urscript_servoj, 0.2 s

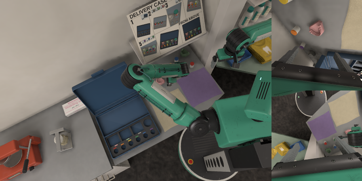R joints 109 7 -63 108 -61 110 -69, 344 46 420, 0 0 -100, 0 100 0, 110. L joints -52 137 34 133 71 -83 171, 462 352 136, 24 55 -80, -97 12 -21, 110. Torso joints 657. Base. Camera -110 453 1365, 39 7 -92, -15 -98 -14
servoj([1.9011, 0.1295, -1.1019, 1.8920, -1.0711, 1.9174, -1.2106]) # right
rq_move(0) # right
servoj([-0.9014, 2.3837, 0.5973, 2.3274, 1.2479, -1.4558, 2.9797]) # left
rq_move(0) # left
set_torso([0.657])
set_base([0.000, 0.000, 0.0000])

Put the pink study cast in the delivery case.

servoj([-0.9025, 2.3654, 0.5810, 2.3311, 1.2155, -1.4148, 2.8954]) # left
rq_move(14) # left
